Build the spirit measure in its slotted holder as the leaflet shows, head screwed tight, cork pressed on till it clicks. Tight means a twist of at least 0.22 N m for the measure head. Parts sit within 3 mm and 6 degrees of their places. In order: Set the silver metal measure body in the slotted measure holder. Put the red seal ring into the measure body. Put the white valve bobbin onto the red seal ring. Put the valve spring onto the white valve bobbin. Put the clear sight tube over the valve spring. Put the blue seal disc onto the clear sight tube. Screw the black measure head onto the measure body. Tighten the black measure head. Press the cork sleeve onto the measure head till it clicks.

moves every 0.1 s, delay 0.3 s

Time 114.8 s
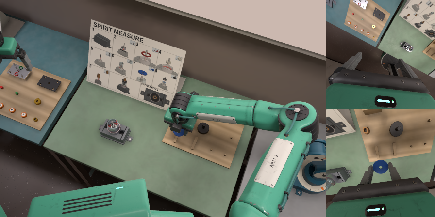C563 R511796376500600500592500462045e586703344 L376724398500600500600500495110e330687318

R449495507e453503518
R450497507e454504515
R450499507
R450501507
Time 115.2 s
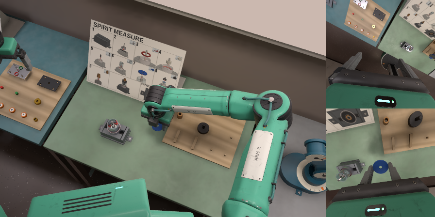C563 R489792380501600499592499462045e568704352 L376724398500600500600500495110e330686318

R450503507
R454506506
R459507505
R469506504501499501500
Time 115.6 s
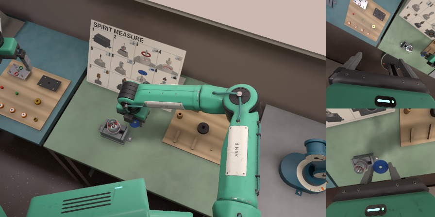C563 R468792383501600499592499462045e548707356 L376724398500600500600500495110e330686318

R479505502
R490503501
R497501500
hold
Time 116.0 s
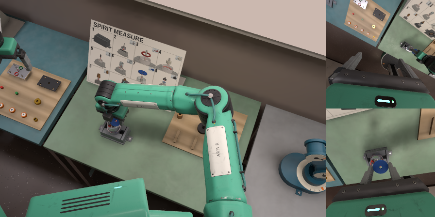C563 R451796386500600500593500462045e534711356 L376724398500600500600500495110e331686319

R501499499
hold
R501500499
R501502499
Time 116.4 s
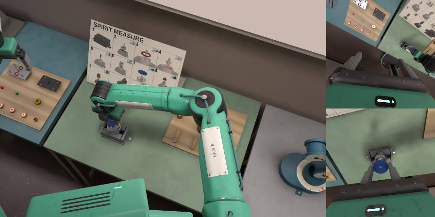C563 R450796386500600500593500462045e532711356 L376724398500600500600500495110e331686319

R501504499
R501505498
R501507498
R501509499
R501509499
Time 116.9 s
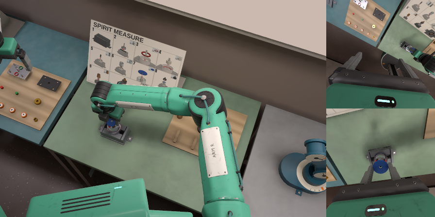C563 R450798386500600500593500462045e532713356 L376724398500600500600500495110e331686318

R501507499
R501504499
hold
hold
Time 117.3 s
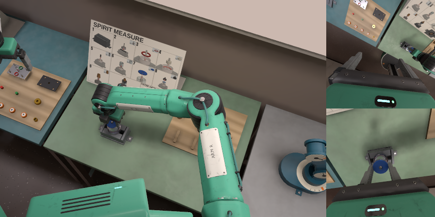C563 R450802386500600500593500462045e531715355 L376724398500600500600500495110e331686319

R501499498500500500519
hold
hold
hold
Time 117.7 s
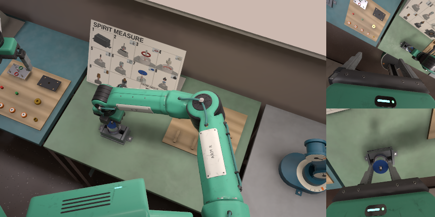C563 R450803386500600500593500462051e531715355 L376724398500600500600500495110e331686319

R501497499
R501488499
R504479499
R519477500
R535481500
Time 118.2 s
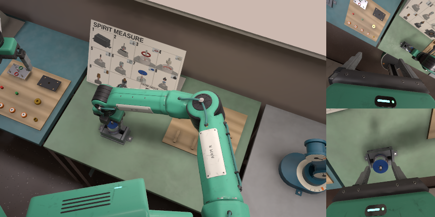C563 R450802386500600500593500462064e532714355 L376724398500600500600500495110e331686319

R547492501
R551501501
R553508500
R552508500e539498493
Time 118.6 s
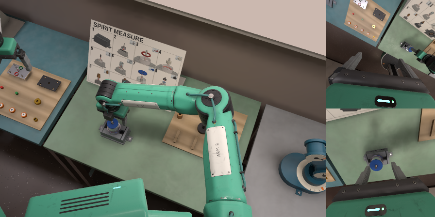C563 R462794386500600500593500462064e544709356 L376724398500600500600500495110e331686319

R552509500
R551508501
R553508500
R553508501
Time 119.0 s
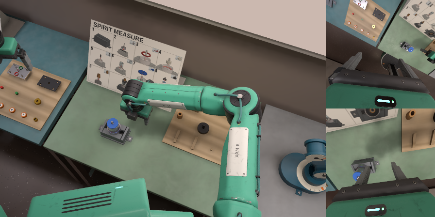C563 R483798387500600500593500462064e563708353 L376724398500600500600500495110e330686318

R553508501
R552507500
R552507500
R552507500e529498483
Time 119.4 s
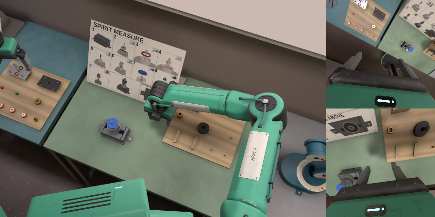C563 R505801388500600500593500462064e579708347 L376724398500600500600500495110e330686318

R553508501
R551508501
R545512500
R537514500
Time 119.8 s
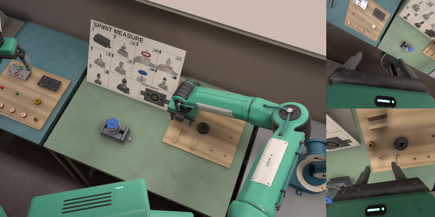C563 R527805389500600500593500462064e593708339 L376724398500600500600500495110e330687318

R523514500
R511512500
R503507499
hold
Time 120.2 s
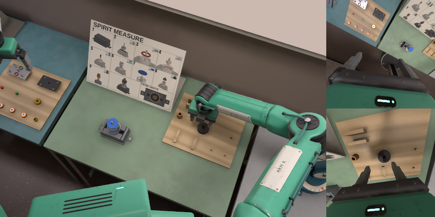C563 R542810390500600500593500462064e601710334 L377723398500600500600500495110e330687318

hold
hold
R501510499
R501520499
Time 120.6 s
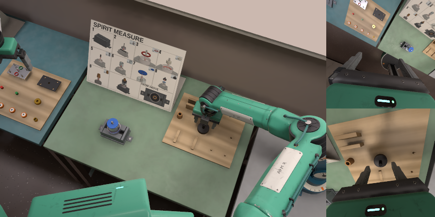C563 R543812390500600500593500462064e601711334 L376724398500600500600500495110e330687318

R500525498
R500523499
R500517499
R501510499
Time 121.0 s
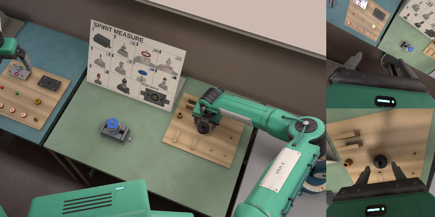C563 R543819390500600499593500462064e599715334 L376724398500600500600500495110e330687318

R501504499
hold
hold
hold
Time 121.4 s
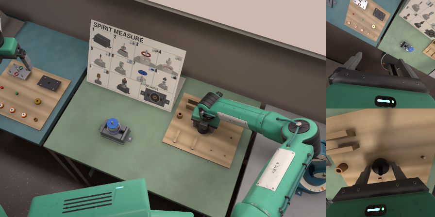C563 R543825390500600500593500462064e597718335 L376724398500600500600500495110e330687318

R500499499500500500479
hold
hold
hold
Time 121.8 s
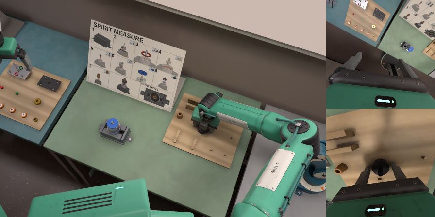C563 R543825390500600500593500462049e597718335 L376724398500600500600500495110e330687318

R501494499500498500500
R500485499501493500492
R497473499501488500500e503484501
R492462498500484500500e502478503
R482458498499482500500e497479506
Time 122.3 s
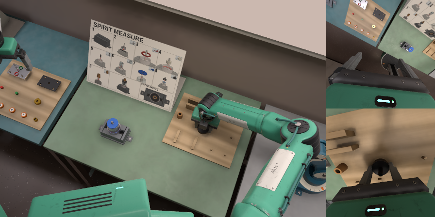C563 R543823390500600500594500465049e598717334 L376724398500600500600500495110e330687318

R469460498500482500500e488482512
R458466498500482500500
R451474498500482500500
R448480497500482500500
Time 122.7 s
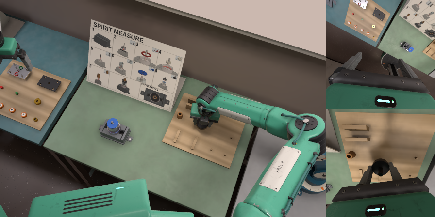C563 R536806390500600500600500491049e598707336 L377723398500600500600500495110e330686318

R447484497500482500500
R446488497500482500500
R446491497500482501500
R445493497500482501500e458499519
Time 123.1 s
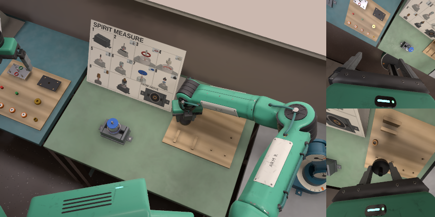C563 R517798389500600500599500514049e586704344 L376724398500600500600500495110e330686318

R445494497500482501500
R445495498501482500500
R446497497501482500500
R446498497500482500500
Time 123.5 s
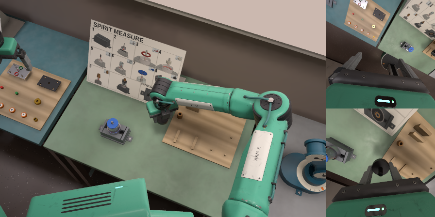C563 R493795388500600500592500539049e568704352 L376724398500600500600500495110e330687318

R445499497500482501500
R448500497500482501500
R455501497501482501500
R465501497501485500500
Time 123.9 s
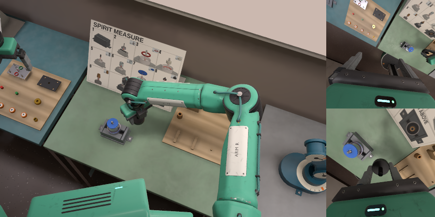C563 R470794387500600499578500562049e548707356 L376724398500600500600500495110e331687318

R476501498501488500500
R487500498500492501500
R496499499500497501500
hold
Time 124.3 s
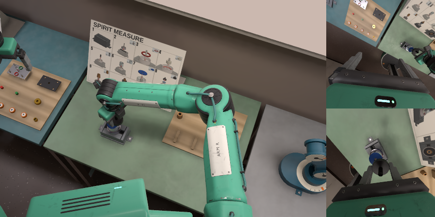C563 R452795386500600500561500579049e533709356 L376724398500600500600500495110e331687319

R501499499
hold
R501500498
R501502498
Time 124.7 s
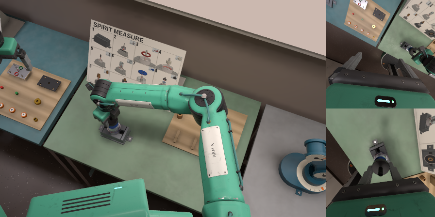C563 R450795386500600500557500582049e532710356 L376724398500600500600500495110e331687319

R501505498
R501507499
R501508499
R501507499
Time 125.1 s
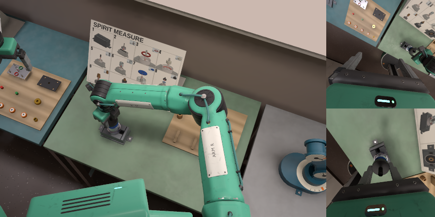C563 R449796386500600500557500582049e532711356 L376724398500600500600500495110e331687319

R501504498
R501501498
hold
hold
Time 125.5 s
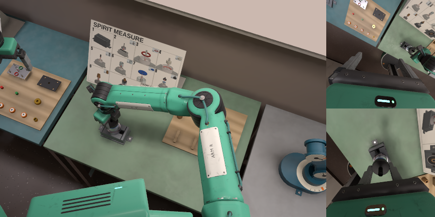C563 R450799386500600500558500582049e531712356 L376724398500600500600500495110e331687319

R501500499500508500500
R501500499500523500500
R501500499500536500500
R501501499500544500500
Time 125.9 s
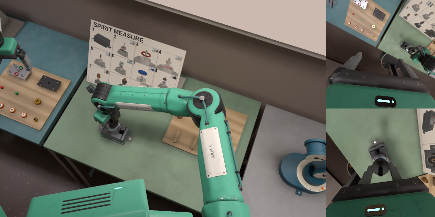C563 R449800386500600500561500579049e531712356 L376724398500600500600500495110e331687319

R501501499500547500500
R501500499500548500500
R501500499500548500500
R501501499500548500500
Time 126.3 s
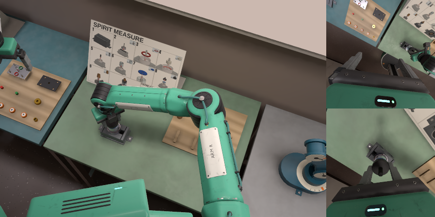C563 R449800386500600500595500532049e531713356 L376723398500600500600500495110e331687319

R501501499500548500500
R501500499500548500500
R501500499500548500500
R501500499500548500500
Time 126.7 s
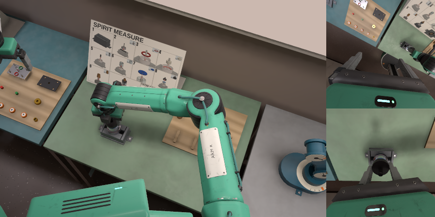C563 R449800386500600500590500456049e531713356 L376724398500600500600500495110e331687319

R502501499500548501500
R502500499500541501500
R501500499499529500500
R501500499499520500500
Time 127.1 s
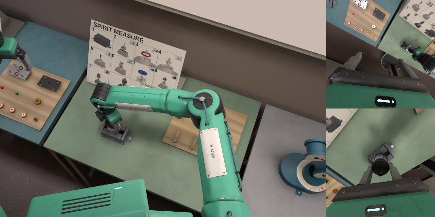C563 R449800386500600500548500412049e532714356 L376724398500600500600500495110e331687319

R501500498500516500500
R501500498500516500500
R501500499500516500500
R501500499500518500500
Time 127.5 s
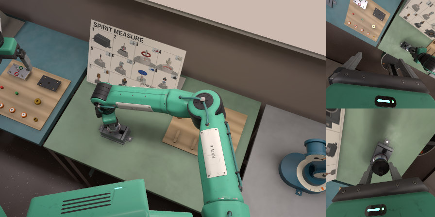C563 R449800386500600500513500401049e532714356 L376724398500600500600500495110e331687319

R501500499500529500500
R501500499499540500500
R501500499499546501500
R501500498500548500500
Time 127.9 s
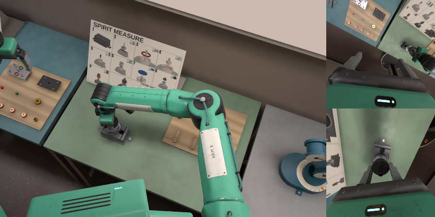C563 R449800386500600500485501401049e532714355 L376724398500600500600500495110e331687319

R501500498500548500500
R501500498500548500500
R502500499499547500500
R501500499499547500500
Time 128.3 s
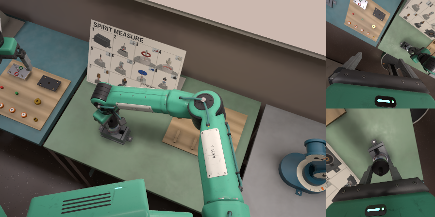C563 R449800386500600500426501433049e532715355 L376724398500600500600500495110e331687319

R501500499500548500500
R501501499500548500500
R501500499500548501500
R501500499500547501500
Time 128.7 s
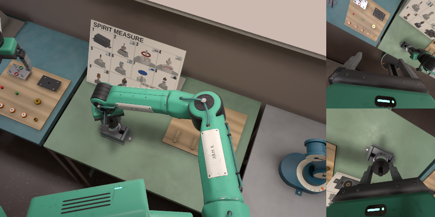C563 R449800386501600500400501496049e532716355 L376724398500600500600500495110e331687319

R501500499500547500500
R501500499499548500500
R501500499500548501500
R501500499500536501500
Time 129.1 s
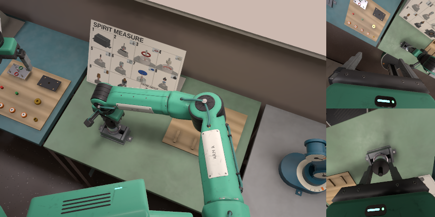C563 R449800386501600500421500561049e532717355 L376724398500600500600500495110e331687319

R501500499500517500500
hold
hold
R501499499
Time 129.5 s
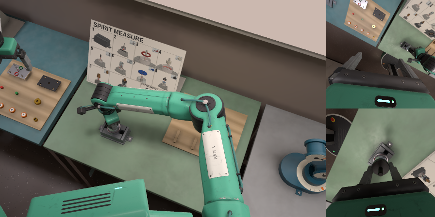C563 R449800386500600500460500592049e533718355 L376724398500600500600500495110e331687319

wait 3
R501499499500484501510
R501500499500467501500
R502500499500456500500
R501499499501451500500
